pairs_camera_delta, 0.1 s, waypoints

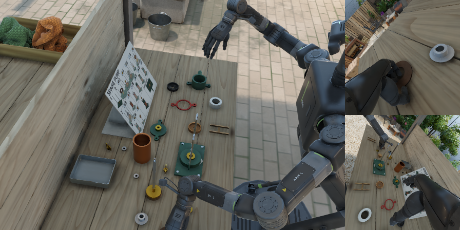R 210 -293 1571, -12 74 66, -65 44 -62, 96, tips 15 -12 123, 21 106 124, 4 106 125, -13 107 122, -28 104 102. L -4 453 1305, -6 70 71, 41 -63 66, 19, tips 17 -23 106, 17 -70 107, 6 -44 74, -10 -40 66, -22 -39 59. Base. Camera 2000, 6 -70 -71

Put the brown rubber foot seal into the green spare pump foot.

R: position x=-1 y=+0 z=+0 rotation rx=-0.3 ry=+0.2 rz=+0.3 thumb thumb_x=+0 thumb_y=+0 thumb_z=+0 index index_x=+0 index_y=+0 index_z=+0 middle middle_x=+0 middle_y=+0 middle_z=+0 ring ring_x=+0 ring_y=+0 ring_z=+0 little little_x=+0 little_y=+0 little_z=+0 | L: position x=+1 y=+2 z=+2 rotation rx=+0.1 ry=+0.3 rz=-0.2 grip=-6 thumb thumb_x=+0 thumb_y=-4 thumb_z=+1 index index_x=+0 index_y=+5 index_z=+1 middle middle_x=+0 middle_y=+0 middle_z=+0 ring ring_x=+0 ring_y=+0 ring_z=+0 little little_x=+0 little_y=+0 little_z=+0 | base forward=+0 left=+0 turn_left=+0.0
